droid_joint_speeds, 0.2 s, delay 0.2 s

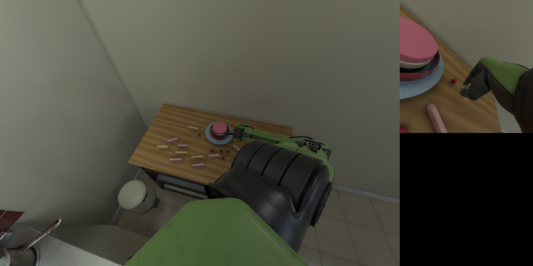R joints -28 53 91 -65 86, 271 -590 969, -16 -22 -96, 43 -89 14, 2, tips 15 33 124, 16 57 125, 6 44 68, -10 41 60. Torso joints 944. Base. Camera 102 -50 1689, 42 -39 -82, -68 -73 0

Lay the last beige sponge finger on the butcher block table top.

[0.34, -0.28, -0.53, 0.29, -0.36, 1.00, 0.000, 0.000, 0.000, 0.000, 0.000, 0.000, 0.000, 0.000, 0.000, 0.000, 0.000, 0.000, 0.000, 0.000, 0.000, 0.00]
